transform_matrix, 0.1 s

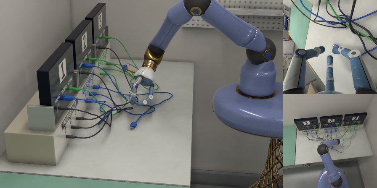R 534 112 890, 25 73 -64, -22 -60 -77, 21, tips 0 -23 145, 14 8 143, -14 8 144. Base. Camera 338 1647 1645, 10 -90 -42, -99 -12 1
matrix: 0.944 -0.215 0.252 0.534 -0.331 -0.602 0.726 0.112 -0.005 -0.769 -0.640 0.890; gripper: 0.021; thumb: 0.000 -0.023 0.145; index: 0.014 0.008 0.143; middle: -0.014 0.008 0.144
base: 0.000 0.000 0.000

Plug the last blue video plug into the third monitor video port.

matrix: 0.973 -0.139 0.185 0.528 -0.231 -0.582 0.780 0.099 -0.001 -0.801 -0.598 0.865; gripper: 0.033; thumb: 0.000 -0.025 0.146; index: 0.022 0.013 0.146; middle: -0.022 0.013 0.146
